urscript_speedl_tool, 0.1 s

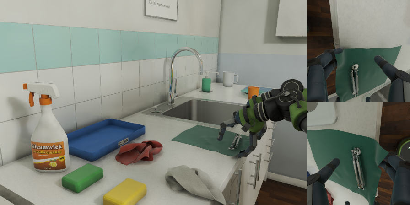R 369 343 936, -33 92 21, 80 39 -45, 83, tips 0 -51 146, 12 49 147, -12 49 146. L 271 342 790, -38 89 25, -74 -46 49, 68, tips 0 43 146, 12 -42 146, -12 -43 147. Base. Camera 381, 0 24 97, 100 -1 0

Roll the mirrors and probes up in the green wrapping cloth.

speedl(in_tool([0.003, 0.021, 0.002, 0.00, 0.00, 0.00]), a=5) # right
rq_move(95) # right
set_thumb([0.000, 0.027, 0.000]) # right
set_index([0.000, -0.013, 0.000]) # right
set_middle([0.000, -0.013, 0.000]) # right
speedl(in_tool([-0.004, -0.021, 0.001, 0.00, 0.00, 0.00]), a=5) # left
rq_move(123) # left
set_thumb([0.000, -0.012, 0.000]) # left
set_index([0.000, 0.019, 0.000]) # left
set_middle([0.000, 0.020, 0.000]) # left
set_base([0.000, 0.000, 0.00])
